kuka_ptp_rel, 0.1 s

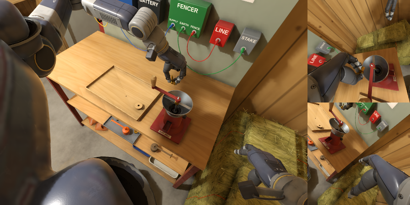R joints 82 52 -58 107 77 -94 -30, 411 -330 263, 0 0 -100, 77 64 0, 96, tips 15 -12 123, 21 106 124, 4 106 125, -13 107 122, -28 104 102. L joints 41 98 -91 108 78 -53 36, 469 42 300, -1 -5 -100, -77 63 -2, 7, tips 14 -35 124, 24 -57 125, 6 -57 125, -10 -43 56, -22 -42 51. Torso joints 720. Base. Camera 128 -234 732, 39 44 -81, 79 -62 5

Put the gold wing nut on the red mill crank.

R: PTP_REL {A1 0.00, A2 0.00, A3 -0.01, A4 0.06, A5 -0.01, A6 0.00, A7 0.05}
L: PTP_REL {A1 -3.02, A2 -1.21, A3 -1.23, A4 -0.77, A5 -3.62, A6 -0.37, A7 4.22}
L: GRIP(0.0)
